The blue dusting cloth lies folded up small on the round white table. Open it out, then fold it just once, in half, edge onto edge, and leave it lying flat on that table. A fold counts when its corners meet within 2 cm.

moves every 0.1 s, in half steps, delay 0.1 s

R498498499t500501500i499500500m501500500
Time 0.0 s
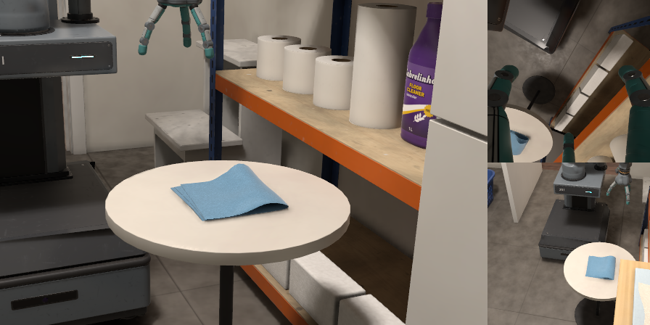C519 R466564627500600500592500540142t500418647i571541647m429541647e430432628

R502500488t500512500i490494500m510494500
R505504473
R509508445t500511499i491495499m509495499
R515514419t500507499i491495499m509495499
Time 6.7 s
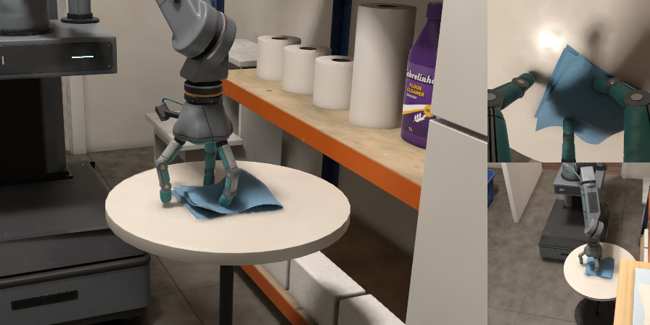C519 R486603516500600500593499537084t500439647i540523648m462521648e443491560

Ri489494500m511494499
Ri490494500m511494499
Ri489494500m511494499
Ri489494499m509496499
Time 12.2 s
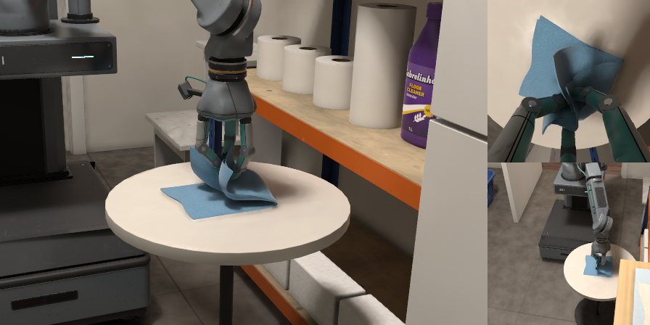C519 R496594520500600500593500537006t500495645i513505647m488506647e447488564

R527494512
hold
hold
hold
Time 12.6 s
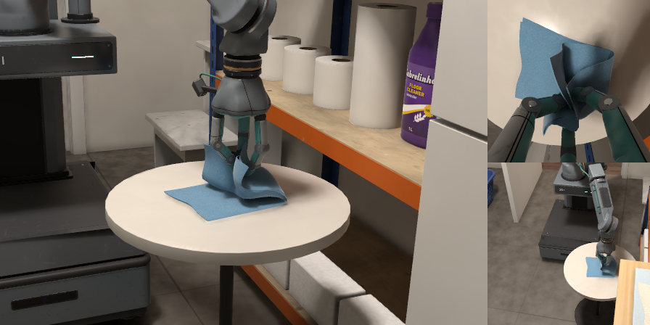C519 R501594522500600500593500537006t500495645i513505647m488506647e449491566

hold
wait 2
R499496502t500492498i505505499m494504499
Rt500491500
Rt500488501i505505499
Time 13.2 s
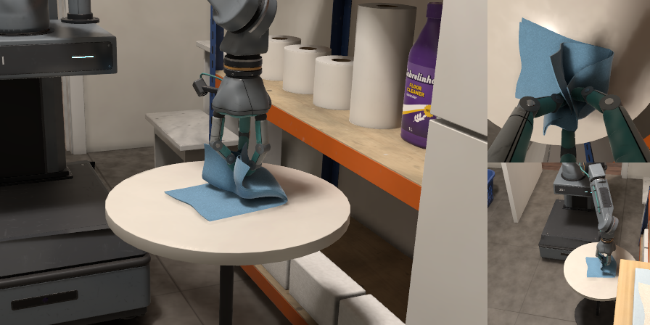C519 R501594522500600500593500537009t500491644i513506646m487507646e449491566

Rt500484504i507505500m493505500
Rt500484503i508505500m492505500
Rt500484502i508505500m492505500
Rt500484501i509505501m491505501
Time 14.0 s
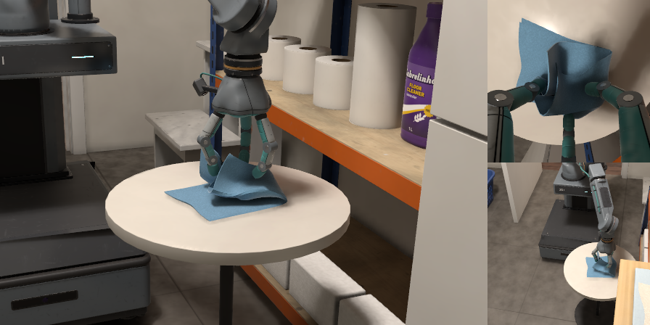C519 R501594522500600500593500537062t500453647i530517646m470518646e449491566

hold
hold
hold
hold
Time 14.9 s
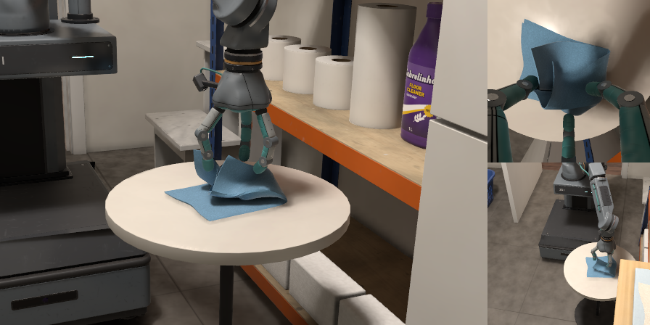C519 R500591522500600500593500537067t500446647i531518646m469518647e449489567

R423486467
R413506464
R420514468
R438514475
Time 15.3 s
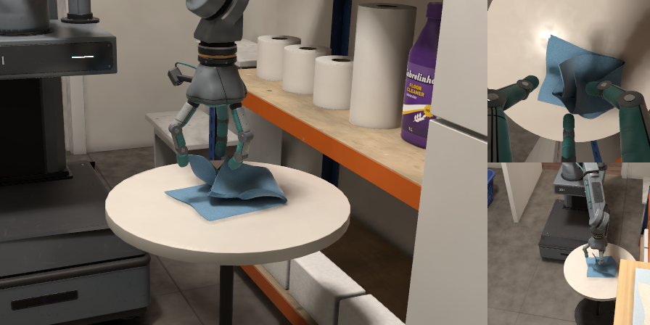C519 R489589517500600500593500537067t500446647i531518646m469518647e444482564

R462508487
R479504493
hold
hold
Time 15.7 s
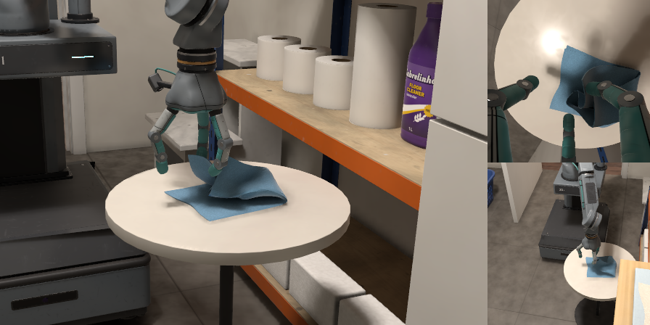C519 R483591515500600500593500537067t500446647i531518646m469518647e440481561

hold
hold
R500482500
R500468500500498500500
R494462492497488503500
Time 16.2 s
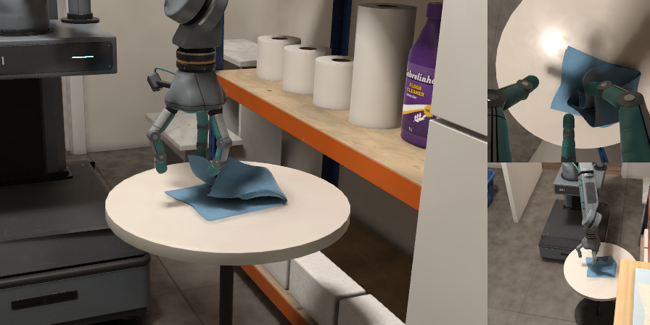C519 R483590515500600500593500537067t500446647i531518646m469518647e440480561

R486466483496478505500
R479478475495470509500
R476486472495468509500
R478494477496472507500
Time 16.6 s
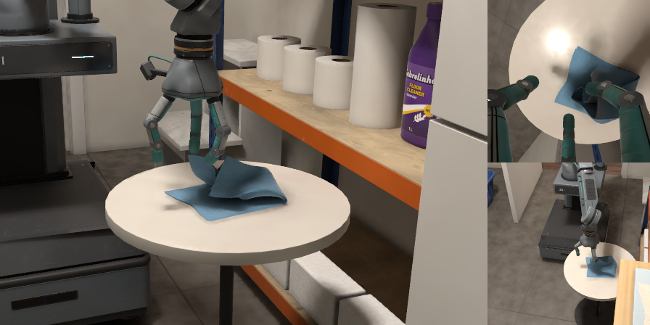C519 R481585512497600498588503547067t500446647i531518646m469518647e439478562

R481496482498480506500
R489498488497488503500
hold
hold
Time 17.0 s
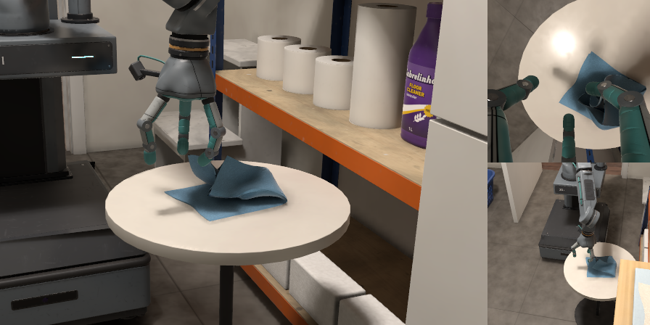C519 R478585509494600496582507557067t500446647i531518646m469518647e438479561

hold
hold
R502514501
R503534503
R507560504
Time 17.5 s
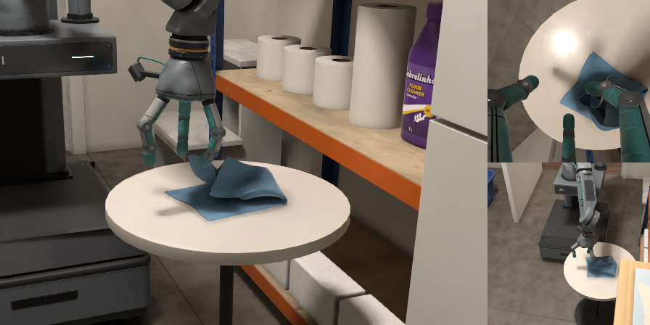C519 R478586509494600496582507557067t500446647i531518646m469518647e438479560

R510576503
R509578502
R507568501
R504552501
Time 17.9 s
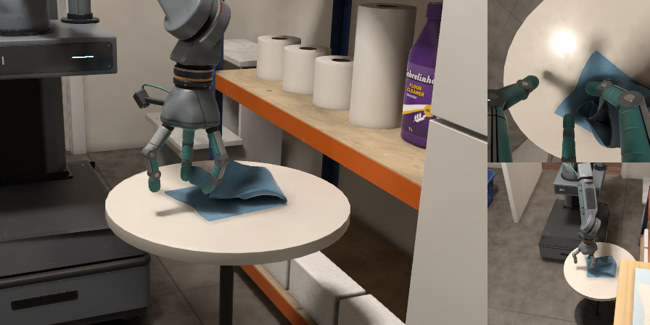C519 R480598509494600496582507557068t500446647i531518646m469518647e441487559

R502540501
R500524500
R500512503500498500500
R506504515500492500500
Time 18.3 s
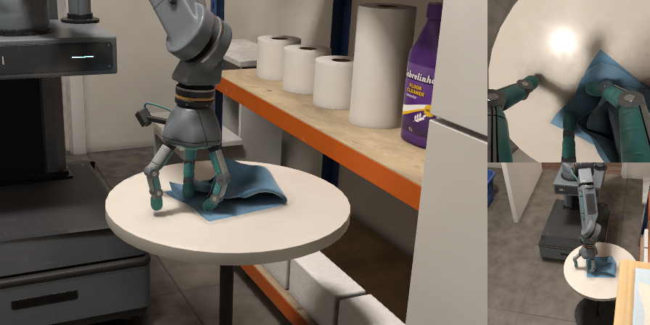C519 R480604509494600496582507557067t500446647i531518646m469518646e442493558

R513504531500484500500
R525504557500474500500
R536504579500464500500
R543504598500454500500
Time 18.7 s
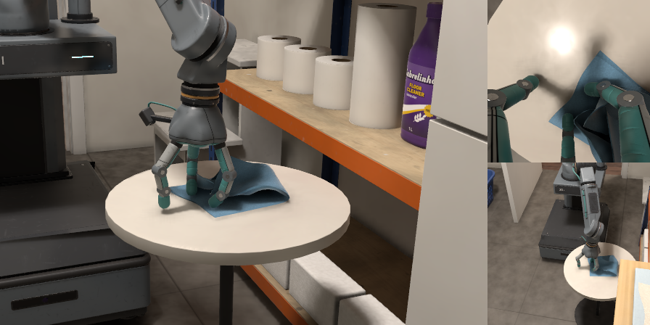C519 R483604514495600496576507564065t500446647i529516646m469516646e443491560

R548504608500450500500
R551502615500448500500
R554502617502450501500
R552502619502458501500
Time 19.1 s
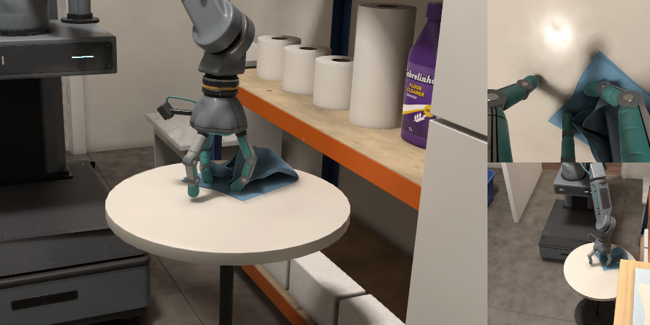C519 R491604530497600494557507582065t500446647i529516645m469516646e449486568

R551502617500468500500
R545502612500476500500
R538502602500482500500
R529502581500486500500
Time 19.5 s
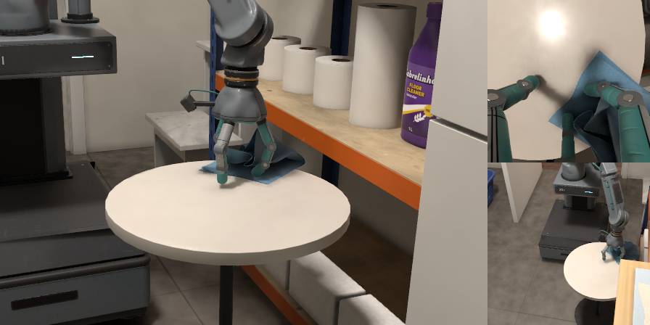C519 R500604548498600493542507591065t500446647i529516646m470516646e456483579

R521502559500490500500
R513502537
hold
hold
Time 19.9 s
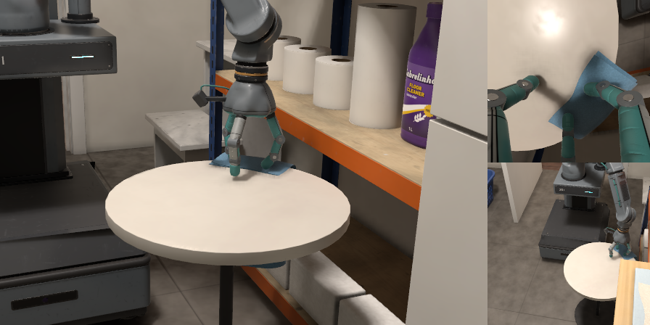C519 R504604557498600493537507593065t500446647i529516646m470516646e459482585

hold
hold
R496504499
R491504482
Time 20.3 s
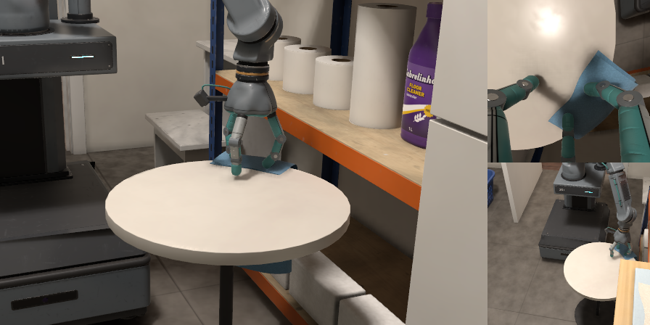C519 R504604557498600493537507593065t500446647i529516646m470516646e459482586

R483504460
R471504429
R461504403
R454504384
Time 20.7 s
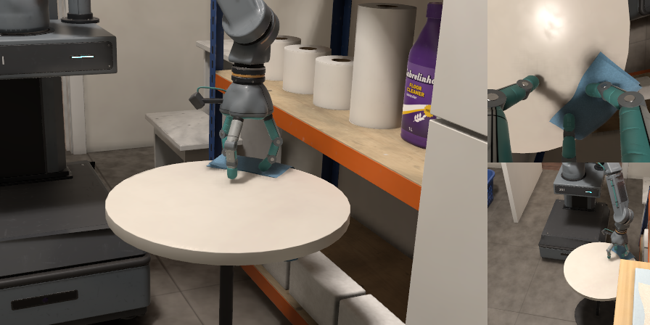C519 R502604551498600494537507593066t500446647i529518646m470518646e458482583

R450504373499500502500
R448504366
R446504364
R445504363
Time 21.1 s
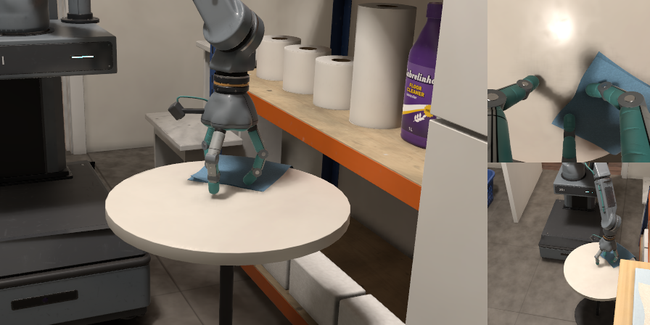C519 R494604531498600494536506593067t500446647i529519646m469519646e452486572

R445504363
R446504362
R446504364
R448504369
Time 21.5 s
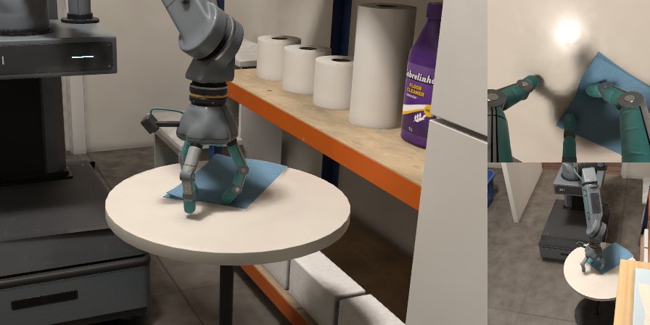C519 R486604510498600494536506593068t500446647i530519646m469519646e445492561

R452504380
R460504402
R469504428
R479504454
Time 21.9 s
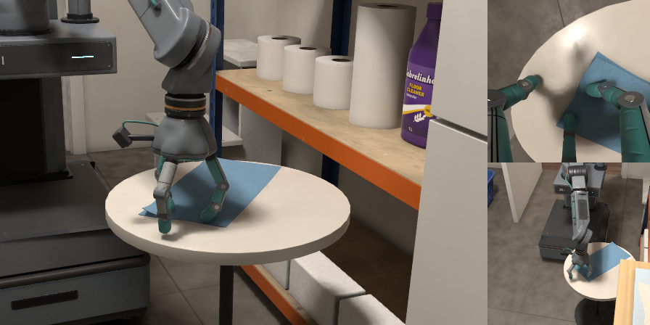C519 R479604493498600494536506593067t500446647i530519646m469519646e438503552

R488500477
R493484489
R496466499500502500500
R497452513500514500500
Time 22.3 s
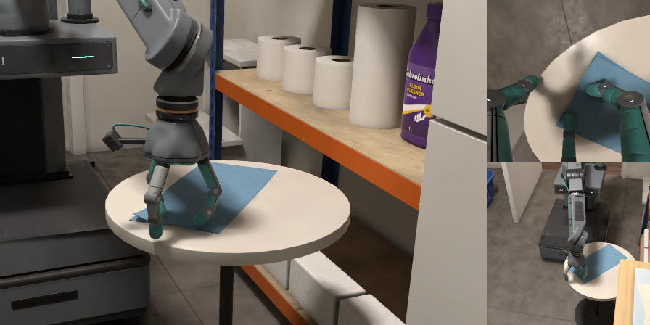C519 R477603488498600494536507593068t500446647i530518646m469518646e436508550

R495448527501530498500
R495460547501552498500
R492474563500572497500
R493486575501584496500
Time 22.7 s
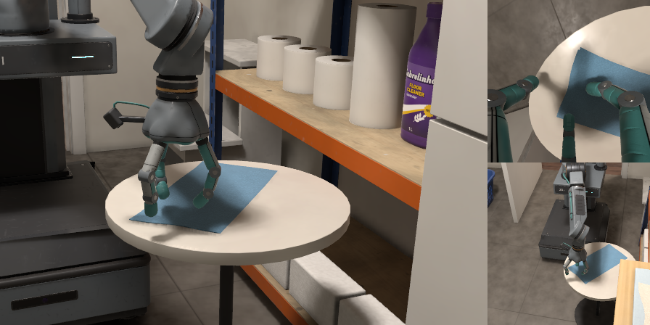C519 R476596493497600495553506585068t500446647i531518646m469518647e436498551

R491492580501590496500
R491494583504592495500
R491494583503592497500
R491494583503592497500
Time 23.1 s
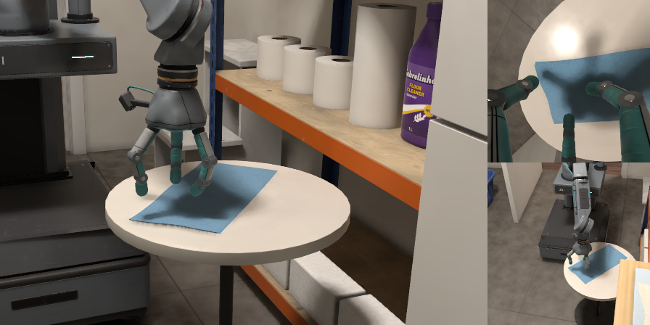C519 R476595505498600496586504550068t500446647i531518646m469518647e437486556

R491494583503592497500
R491494580504592495500
R490496578504588495500
R491496568503576497500
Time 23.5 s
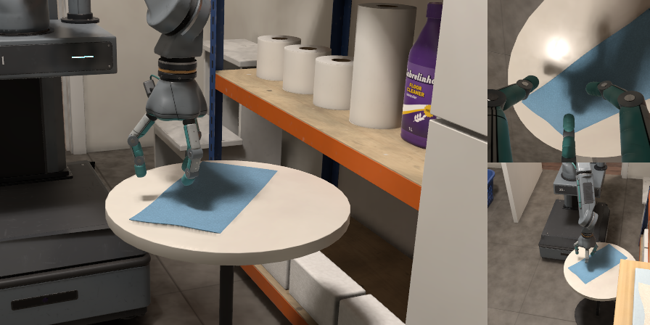C519 R475595518498600499600502502068t500446647i531518646m469518647e438478561

R492496556503564497500
R494496542501546498500
R496496530501532498500
R497498516501518498500
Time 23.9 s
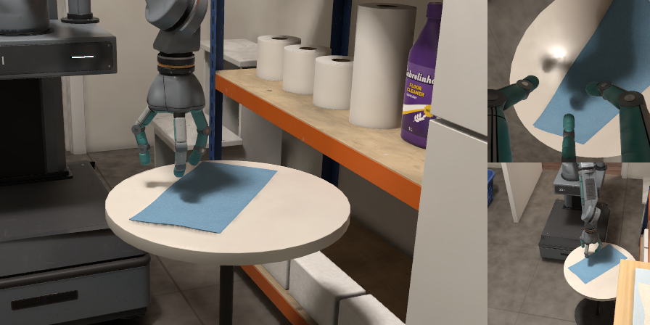C519 R474594527500600500595500469068t500446647i531518646m469518647e438472564

R498498509
hold
hold
hold
Rt500494500i510505500m489506500
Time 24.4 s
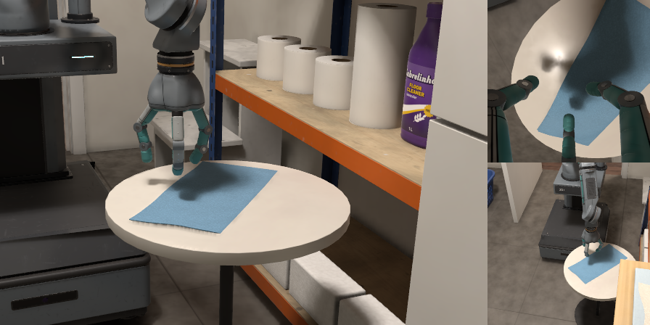C519 R474594529500600500593500464068t500446647i531518646m469518647e439471565

Ri515508501m485508501
Ri515508501m485508501
Ri514508500m487508500
Rm492505499
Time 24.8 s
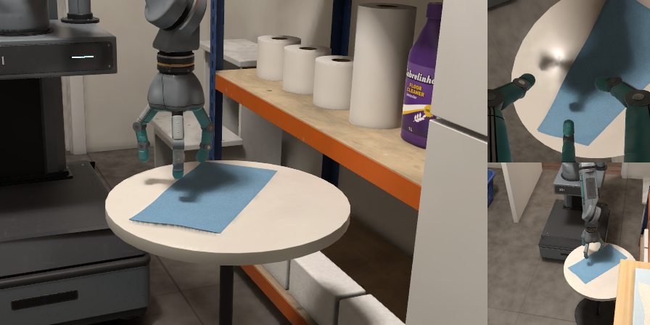C519 R474594529500600500593500464093t500440647i545525648m455526648e439471565

hold
hold
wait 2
R503512500500496500500
R507528498500492500500
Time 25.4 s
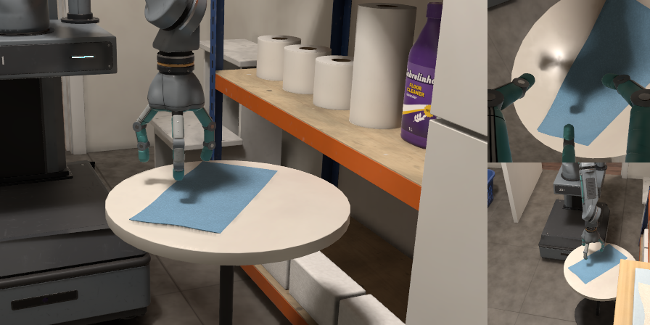C519 R474594529500600500593500464103t500440647i551529647m449530647e439471565

R508538499500490500500
R507540498
R504534498
R500530500500498500500
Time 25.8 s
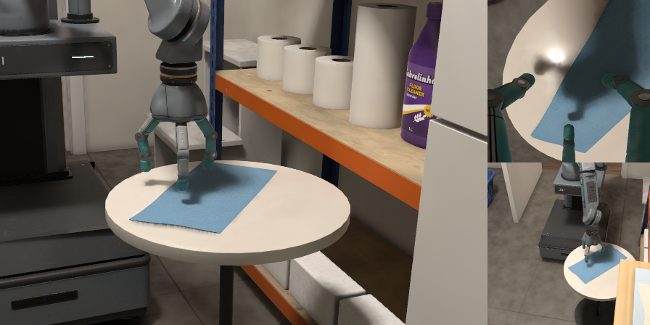C519 R475599528500600500595500468103t500440647i551529647m449530647e440476564

R500520500
hold
hold
hold
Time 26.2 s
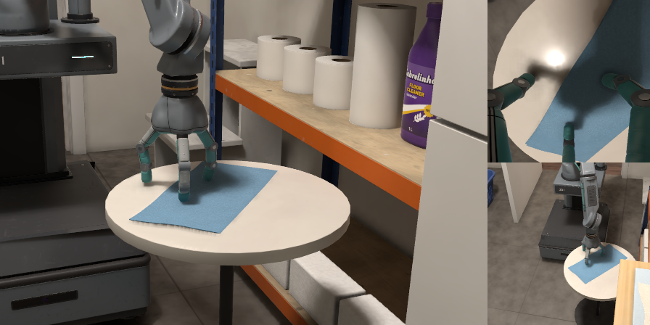C519 R475604528500600500595500469103t500440647i551529647m448530647e441479563

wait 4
R499500502
hold
hold
Ri491495500m509495500
Ri486492501m513492501
Rm512493501
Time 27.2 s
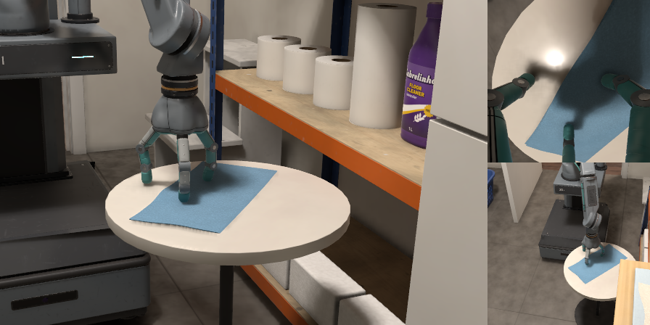C519 R475604528500600500595500469099t500440647i549528647m451528646e441479563

Ri489494501m511494501
Ri489494500m511494500
Ri489494500m511494500
Ri488494500m511494500
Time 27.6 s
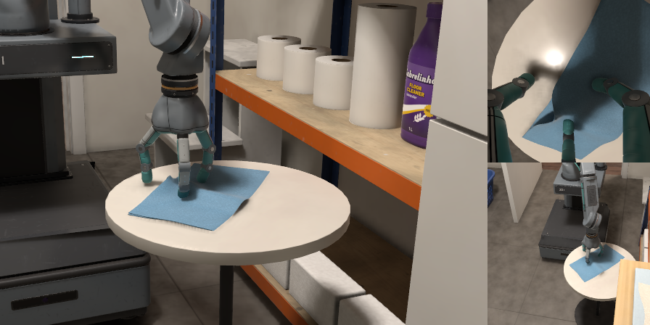C519 R476603528500600500595500469082t500440647i538522648m462522648e441479563

Ri489494499m511494500
Ri489494499m511495499
Ri489494499m511495499
Ri492496499m509496499
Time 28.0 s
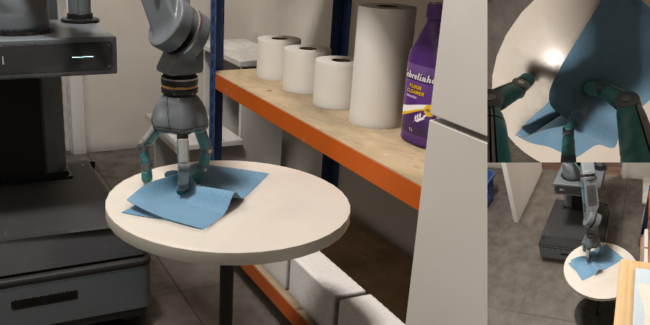C519 R475604528500600500595500469067t500440647i528516648m471516648e441479563

hold
hold
hold
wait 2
Rt500515500
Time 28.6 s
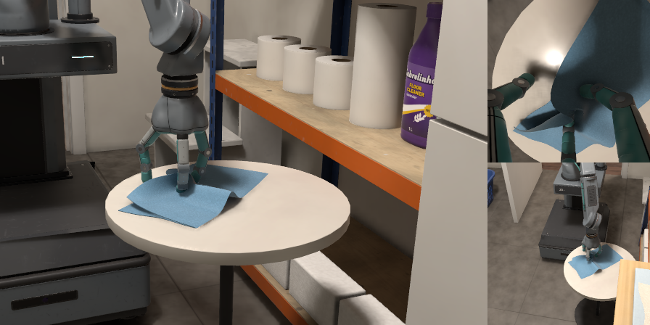C519 R475604528500600500595500469059t500440647i523513647m477513647e441479563

Rt500520501
Rt500510504
Rt500507504
Rt500509503
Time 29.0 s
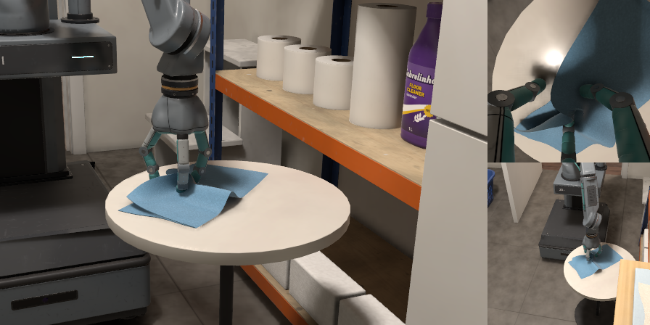C519 R475604528500600500595500469049t500455649i523513647m477513647e441479563

Rt500514501
R500502500t500516500
Rt500517499
Rt500518497
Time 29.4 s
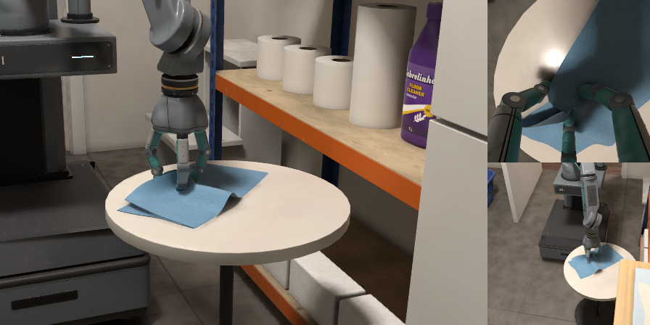C519 R475603528499600500595501469039t500467652i522513647m478513647e441479563

Rt500519496
Rt500519494
Rt500517494
Rt500511497
